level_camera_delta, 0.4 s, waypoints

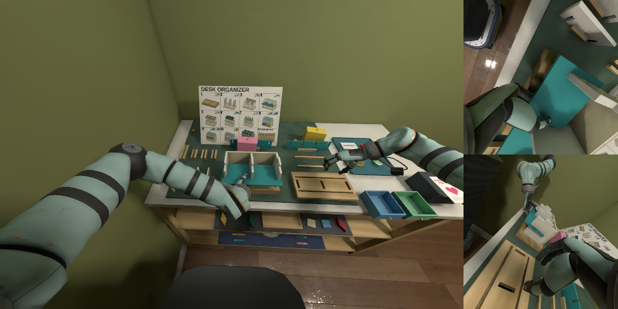R 387 476 356, -15 99 1, -94 -14 30, 40, tips 12 12 104, 18 65 106, 3 66 105. L 53 521 357, 30 8 95, -6 -99 10, 1, tips 13 -31 104, 17 -44 105, 3 -45 105. Base. Camera 1412, 0 74 68, 100 0 0

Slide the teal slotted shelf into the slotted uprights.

R500500500t501499500i501500500m500500500 L500500506500500500499t502484494i499511495m501507497
